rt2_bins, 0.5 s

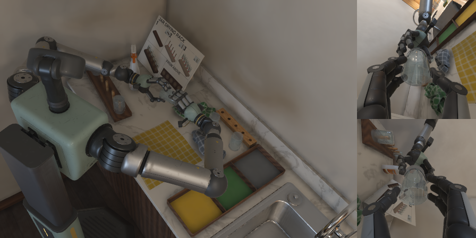R 554 -153 1143, 17 98 5, -17 -2 99, 65, tips 0 -45 145, 23 31 147, 0 38 147, -23 31 147. L 554 -90 1139, 15 -99 -8, -43 1 -90, 53, tips 0 35 144, 23 -28 146, 0 -35 146, -23 -26 146. Base. Camera -400 -730 2320, 56 32 -76, 57 -82 8

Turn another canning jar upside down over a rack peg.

0 128 128 128 128 128 128 93 128 130 128 128 134 128 128 132 128 128 134 128 128 128 128 128 128 128 178 128 128 128 128 128 128 128 128 128 128 128 128 128 128 128
